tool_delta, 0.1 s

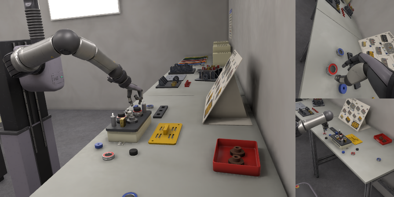R -85 328 1173, -1 100 0, 87 1 50, 17, tips 13 19 105, 13 60 105, 5 37 62, -8 34 55. Base. Camera 380, -2 25 97, 100 8 0

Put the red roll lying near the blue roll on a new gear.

R513507519499500501499t500501500i500500500m500500500r500500500 B500500500
